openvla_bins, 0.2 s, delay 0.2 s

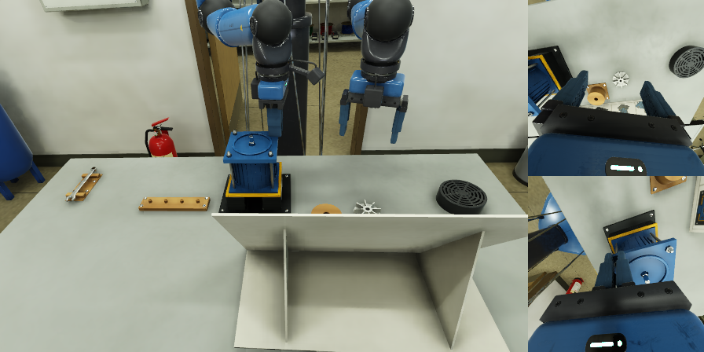R 27 -107 706, 6 77 63, -19 63 -75, 9. L 223 -94 661, 6 78 63, 92 20 -33, 94. Camera 525, -6 -78 -63

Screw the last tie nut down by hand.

128 129 127 130 159 151 18 128 128 128 128 128 128 255
